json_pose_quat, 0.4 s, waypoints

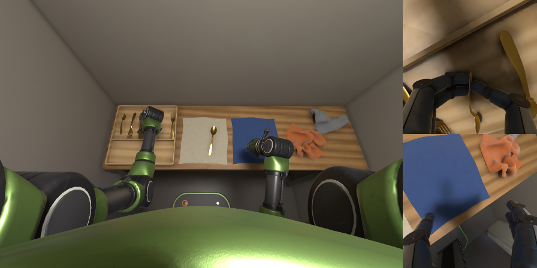R 350 -290 141, 16 -42 -89, -40 -85 33, 126, tips 0 -75 146, 12 74 147, -12 74 147. L 526 279 5, 0 0 -100, 52 85 0, 0, tips 0 9 128, 12 -8 130, -12 -8 130. Base. Head 0 66. Camera 92 0 916, 41 0 -91, 0 -100 0
{"right": {"position": [0.350, -0.290, 0.141], "rotation": [0.197, 0.955, -0.186, 0.121], "gripper": 0.126, "thumb": [0.000, -0.075, 0.146], "index": [0.012, 0.074, 0.147], "middle": [-0.012, 0.074, 0.147]}, "left": {"position": [0.526, 0.279, 0.005], "rotation": [0.001, -0.272, -0.962, 0.000], "gripper": 0.000, "thumb": [0.000, 0.009, 0.128], "index": [0.012, -0.008, 0.130], "middle": [-0.012, -0.008, 0.130]}, "base": [0.000, 0.000, 0.000], "head": [0.001, 1.150]}

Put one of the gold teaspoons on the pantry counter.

{"right": {"position": [0.350, -0.290, 0.140]}, "left": {"position": [0.526, 0.278, 0.023], "thumb": [0.000, 0.003, 0.125], "index": [0.012, -0.003, 0.128], "middle": [-0.012, -0.004, 0.128]}, "head": [0.002, 1.149]}
